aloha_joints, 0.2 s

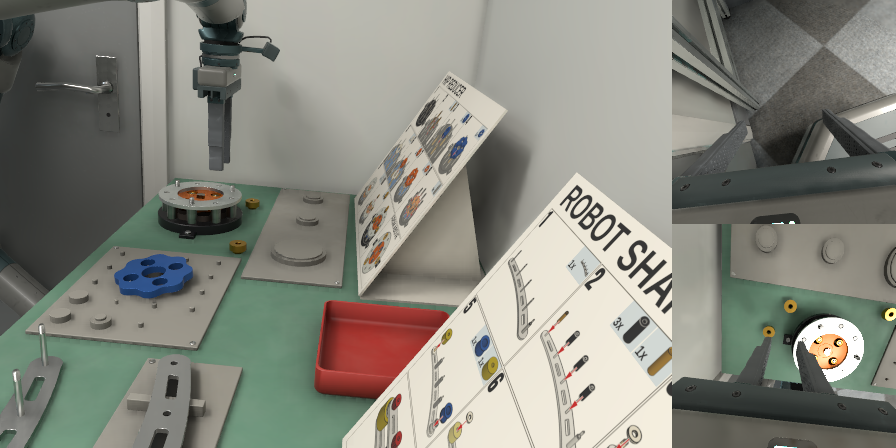R joints 107 -8 -101 88 -73 77 -87, 491 190 935, 0 0 -100, 0 -100 0, 42. L joints -26 5 -11 83 0 -30 1, 287 192 298, 44 -10 -89, -20 -98 1, 128. Torso joints 625. Camera 728 -851 1218, -2 94 -35, 100 5 8
[-0.447, 0.092, -0.193, 1.446, 0.003, -0.518, 0.012, 1.00, 1.868, -0.147, -1.762, 1.535, -1.268, 1.352, -1.523, 0.33, 0.625]

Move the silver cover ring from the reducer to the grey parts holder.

[-0.447, 0.092, -0.193, 1.446, 0.003, -0.518, 0.012, 1.00, 1.889, 0.000, -1.763, 1.716, -1.280, 1.343, -1.491, 0.33, 0.625]
